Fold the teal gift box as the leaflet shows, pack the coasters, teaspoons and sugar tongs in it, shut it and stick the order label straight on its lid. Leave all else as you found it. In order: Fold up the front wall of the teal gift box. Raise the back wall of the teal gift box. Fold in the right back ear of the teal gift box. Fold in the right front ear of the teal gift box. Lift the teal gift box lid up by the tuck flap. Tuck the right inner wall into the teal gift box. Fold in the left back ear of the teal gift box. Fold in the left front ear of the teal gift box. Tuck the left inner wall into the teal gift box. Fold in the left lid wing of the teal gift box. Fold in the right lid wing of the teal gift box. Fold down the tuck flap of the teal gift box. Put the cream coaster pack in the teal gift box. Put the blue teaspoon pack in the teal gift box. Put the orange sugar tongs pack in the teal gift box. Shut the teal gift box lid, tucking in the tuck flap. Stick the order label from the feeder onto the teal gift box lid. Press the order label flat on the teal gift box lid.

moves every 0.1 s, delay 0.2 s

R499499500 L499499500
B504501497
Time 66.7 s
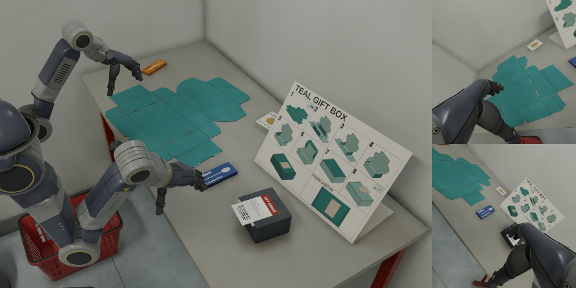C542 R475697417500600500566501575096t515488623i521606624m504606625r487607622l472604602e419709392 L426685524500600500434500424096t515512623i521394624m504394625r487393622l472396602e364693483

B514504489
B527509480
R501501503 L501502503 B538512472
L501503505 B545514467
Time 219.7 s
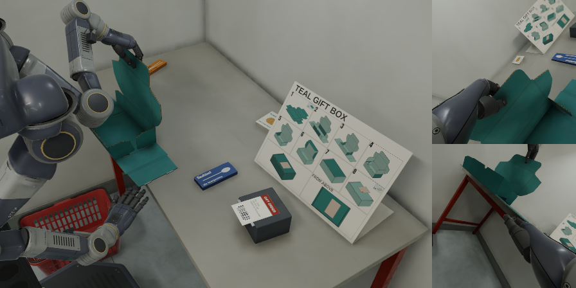C542 R428769457514587547525450583030t556604574i527644597m505653602r482645598l460623585e372687376 L427683548509600504405509469000t517438619i521425626m504432627r488435620l473413610e412678483

hold
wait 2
R500499500
R500497500
R500494500
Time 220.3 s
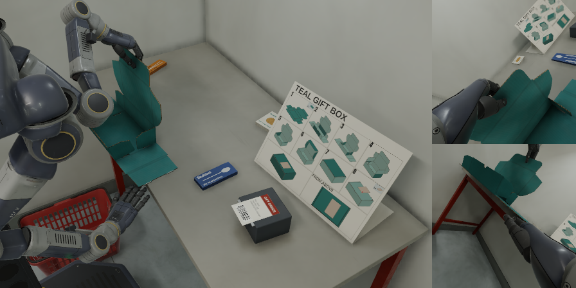C542 R428769458515587547525450583030t556604574i527644597m505653602r482645598l460623585e372688376 L427683548509600504405509470000t517438619i521425626m504432627r488435620l473413610e412678483

R500492500
R500491500
R500490500500499500500m500500499
R501489500500498500500e505497489
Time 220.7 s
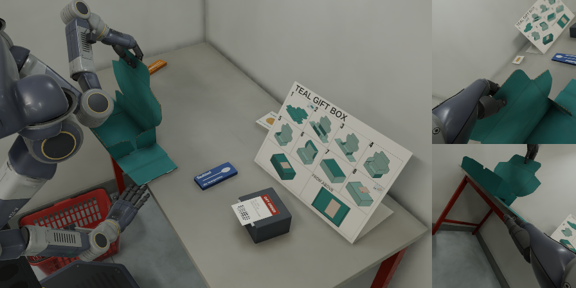C542 R428766458514587547525450583030t556604574i527644597m505653603r482645598l460623585e371686375 L427683548509600504405509470000t517438619i521425626m504432627r488435620l473413610e412678483

R502489501500497500500m499501499
R505491502500496500500m499501500
R509494503500494500500m499501500
R512496504500492500500m500501498
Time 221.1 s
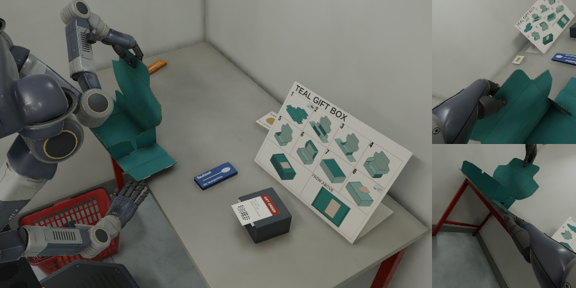C542 R429762459512587548522451584030t556604574i527644597m505653602r482645598l460623585e375686370 L427683548509600504405509469000t517438619i521425626m504432627r488435620l473413610e412678483

R514498505500492500500m500498502
R515498506500492500500i500501498m500500499
R514498506500491500500m500499500
R514497506500491500500m500503495e525512499
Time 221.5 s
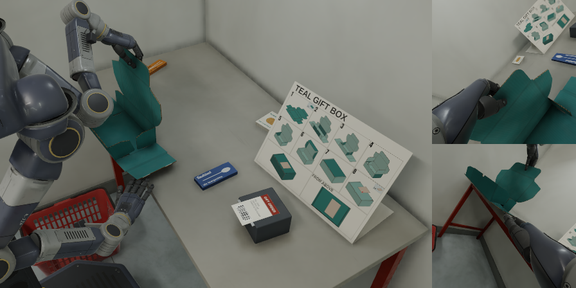C542 R434761461507587549513451586028t556604574i527643598m504651606r482645598l460623585e385691367 L427683548509600504405509469000t517438619i521425626m504432627r488435620l473413610e412678483

R513495506500491500500i499501499
R513494506500491500500
R512493506500491500500
R512493507500491500500
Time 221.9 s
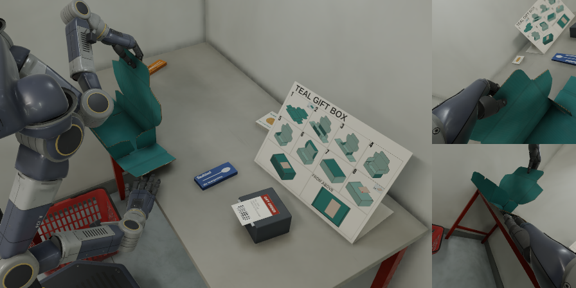C542 R440759463500587549500451587028t556604574i527643597m504650606r482645598l460623585e395696368 L427683548509600504405509469000t517438619i521425626m504432627r488435620l473413610e412678483

R512493507500490500500m500499500
R512491508500490500500m500503496
R511489508500489500500
R510488508500489500500
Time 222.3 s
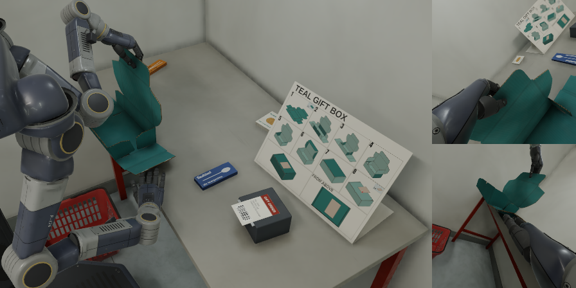C542 R446756466493587549487450586027t556604574i526643597m504648608r482645598l460623585e402701373 L427683548509600504405509469000t517438619i521425626m504432627r488435620l473413610e412678483

R509487508500489500500
R507486509500489500500i500502498
R505486510500490500500
R503485511499492500500
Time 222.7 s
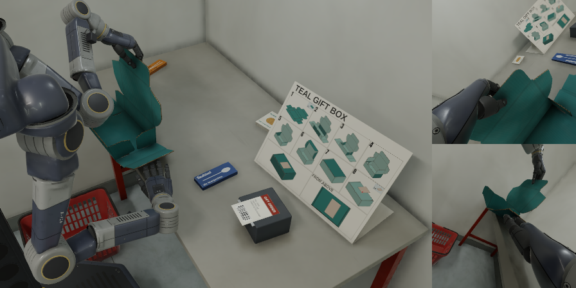C542 R450751470484587547473450582028t556604574i526643598m504650606r482645598l460623585e408706384 L427683548509600504405509469000t517438619i521425626m504432627r488435620l473413610e412678483

R501485511499493500500i500502497
R500485511499493499500i500502497m500504495
R499485511499494499500i500501498m500504494
R496485511499495500500m500505493
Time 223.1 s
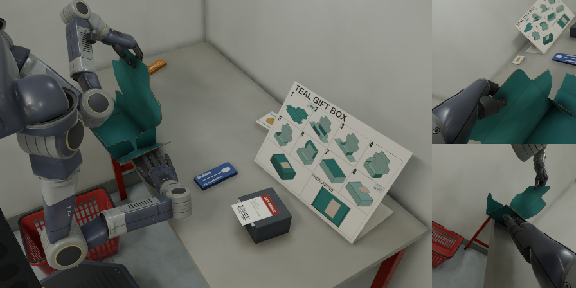C542 R451745474479587544463451579028t556604574i527644596m504650607r482645598l460623585e411709394 L427683548509600504405509469000t517438619i521425626m504432627r488435620l473413610e412678483

R494486512499496500500i500499502m500505492
R493487512499497499500i500499502m500505492
R494489512500498499500m500505492
R495491509500498500500i500499501m500505492
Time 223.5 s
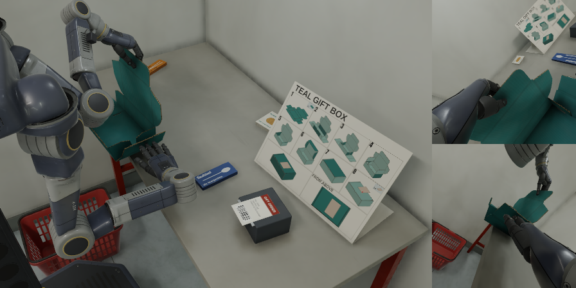C542 R449739479477588541457453577029t556604574i527645595m504651606r482645598l460623585e412710400 L427683548509600504405509469000t517438619i521425626m504432627r488435620l473413610e412678483

R496493506m500504492
Rm500504492
Rm500503492
hold
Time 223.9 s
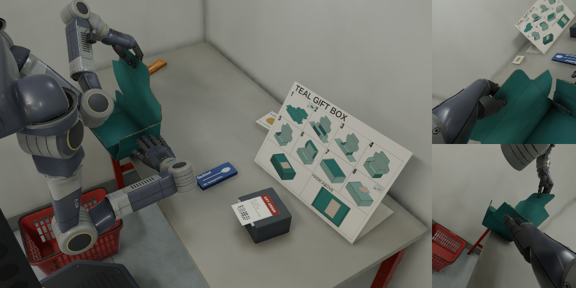C542 R448736482476588540455453576030t556604574i527644597m504654600r482645598l460623585e412710402 L427683548509600504405509469000t517438619i521425626m504432627r488435620l473413610e412678483

hold
Rt509491504
Rt509490505
Rt510489504
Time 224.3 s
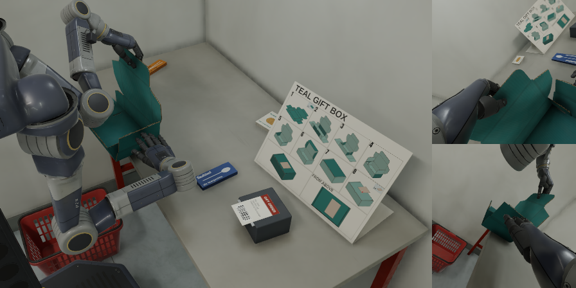C542 R448736482476588540455453576031t556603575i527644597m504655596r482645598l460623585e412710402 L427683548509600504405509469000t517438619i521425626m504432627r488435620l473413610e412678483

Rt515487502
Rt518485501
Rt519483500
Rt517482500
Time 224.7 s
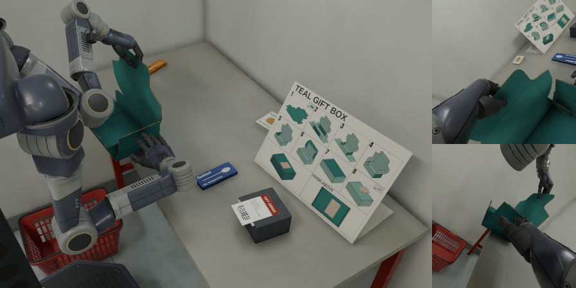C542 R448736482476588540455453576049t574586580i527644597m504655596r482645598l460623585e412710402 L427683548509600504405509469000t517438619i521425626m504432627r488435620l473413610e412678483

Rt514479502
Rt510474508
Rt503475512
Rt497482513
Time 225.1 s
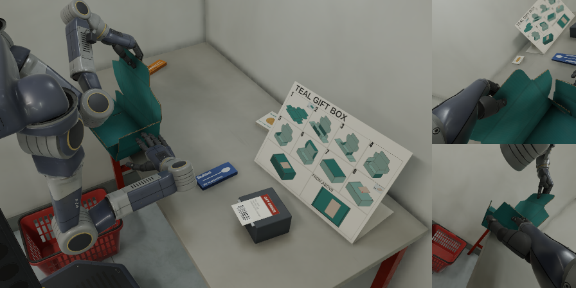C542 R448736482476588540455453576069t591566581i527644597m504655596r482645598l460623585e412710402 L427683548509600504405509469000t517438619i521425626m504432627r488435620l473413610e412678483

Rt493489512
Rt492494509
Rt493496507
Rt494498505
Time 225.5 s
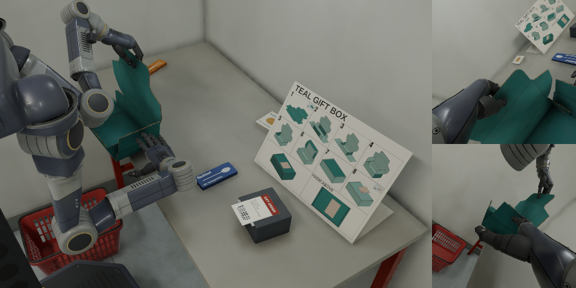C542 R448736482476588540455453576091t589543597i527644597m504655596r482645598l460623585e412710402 L427683548509600504405509469000t517438619i521425626m504432627r488435620l473413610e412678483

Rt496499504
Rt499500501
Rt499500501
Lt497479486r501502500
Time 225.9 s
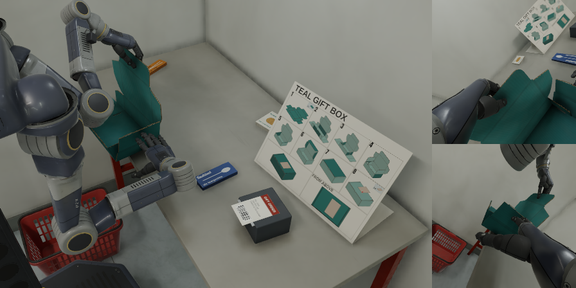C542 R448736482476588540455453576094t582540604i527644597m504655596r482645598l460623585e412710402 L427683548509600504405509469000t517438619i521425626m504432627r488435620l473413610e412678483

hold
Rt500499500
Rt500499500 Lr501500500
hold
Rt499500500
Lr500502500
Rt499500501
hold
Lr500499500
hold
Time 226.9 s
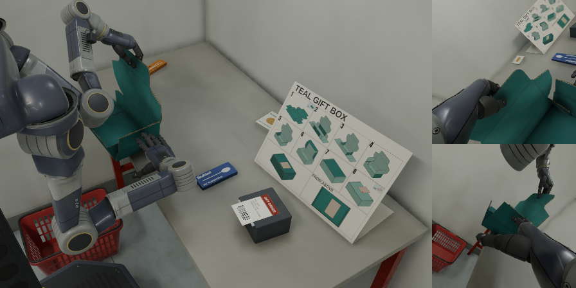C542 R448736482476588540455453576095t580539605i527644597m504655596r482645598l460623585e412710402 L427683548509600504405509469000t517438619i521425626m504432627r489434621l473413610e412678483

hold
Lt498479486r499502500
hold
hold
Lt497480486r500498500
hold
hold
Lr500502499
Lr500504499
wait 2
Lt497480487r500499500
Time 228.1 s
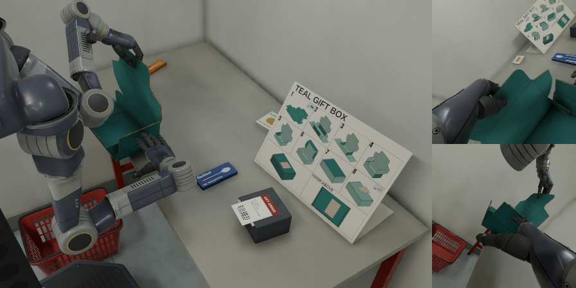C542 R448736482476588540455453576095t580539605i527644597m504655596r482645598l460623585e412710402 L427683548509600504405509469000t517438619i521425626m504433627r488434621l473413610e412678483

hold
Rt502510495
Rt499500500 Lt498479486r500502500
Rt500499500
Rt502496500
Rt501498501 Lt497480486r500499500
Rt500499500
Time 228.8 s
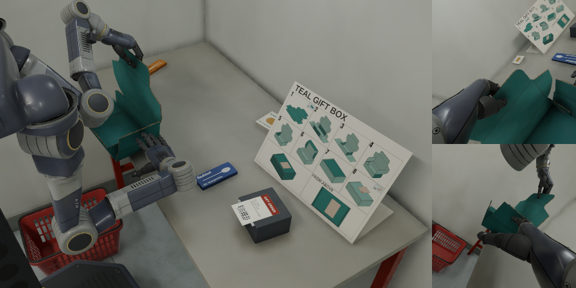C542 R448736482476588540455453576094t582540603i527644597m504656596r482645598l460623585e412710402 L427683548509600504405509469000t517438619i521425626m504432627r488434621l473413610e412678483

Rt500499500
Rt500498500
Rt499500500 Lt498480486r500502500
Rt499501500
Rt499501501
Lt497480487r500498500
hold
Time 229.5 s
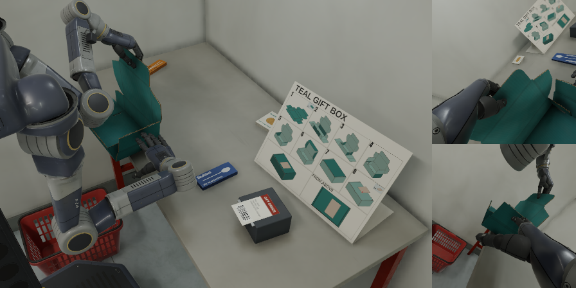C542 R448736482476588540455453576095t581540604i527644597m504656596r482645598l460623585e412710402 L427683548508600504405509469000t517438619i521425626m504433627r488434621l473413610e412678483

Rt502509495
Rt502491499 Lt498479486r500503499
Rt502490499
Rt506480499
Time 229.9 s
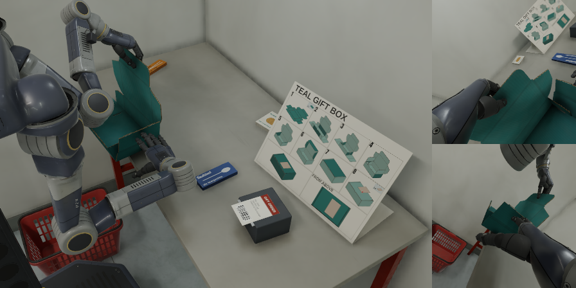C542 R448736482476588540455453576091t582544603i527644597m504656596r482645598l460623585e412710402 L427683548508600504405509469000t517438619i521425626m504433627r488433621l473413610e412678483

Rt505477499
Rt504477498
Rt501483498
Rt499489499
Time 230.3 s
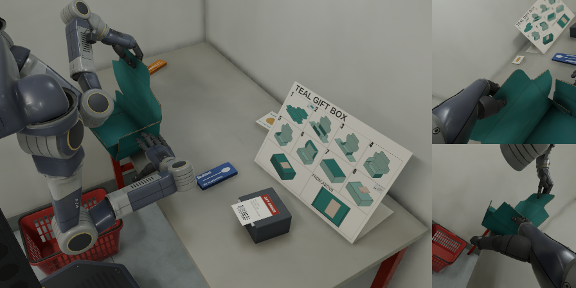C542 R448736482476588540455453576096t587520602i527644597m504656596r482645598l460623585e412710402 L427683548509600504405509469000t517438619i521425626m504433627r488435621l473413610e412678483

Rt498494501
Rt498496502
Rt497498502
Rt497499502
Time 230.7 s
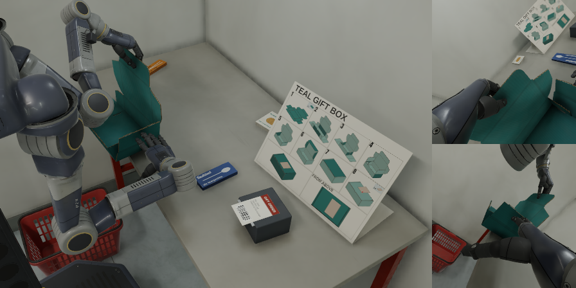C542 R448736482476588540455453576096t586505602i527644597m504656596r482645598l460623585e412710402 L427683548509600504405509469000t517438619i521425626m504433627r488435621l473413610e412678483

Rt497499502
Rt497499502
Rt497499502
Rt497499502
Rt494499503
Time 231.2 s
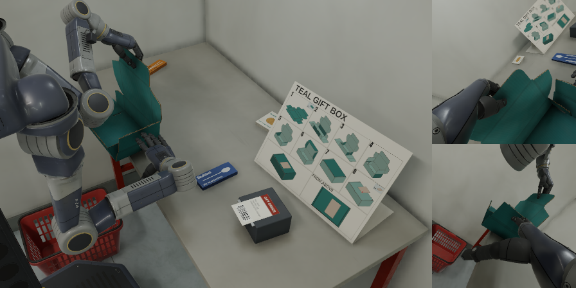C542 R448736482476588540455453576096t582502607i527644597m504656596r482645598l460623585e412710402 L427683548509600504405509469000t517438619i521425626m504433627r488435621l473413610e412678483

Rt476493511
Rt477492511
Rt478490509i499498502m500499500
Rt482484501i498494505m500494504r501498501l501500500 Lr500501500
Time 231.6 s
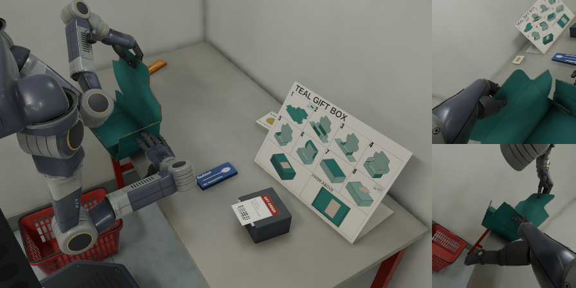C542 R448736482476588540455453576096t562497616i527644597m504656596r482645598l460623585e412710402 L427683548509600504405509469000t517438619i521425626m504433627r488435621l473413610e412678483

Rt471476495i496491507m500489508r502497502l503500500
Rt466475490i496489508m500480511r504491505l506501499
Rt476482488i497492505m500481508r504491504l507502498
Rt486491491l506502498 Lr501500500
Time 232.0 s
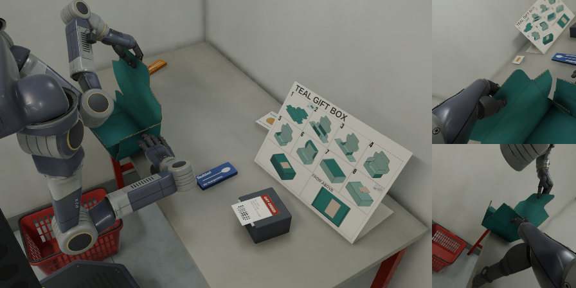C542 R448736482476588540455453576096t530473615i523634604m504643604r485640601l463623585e412710402 L427683548509600504405509469000t517438619i521425626m504433627r488434621l473413610e412678483

Rt493497495m500494501r501496501 Lt497480487
Rt496499499r501497501
Lr500501499
hold
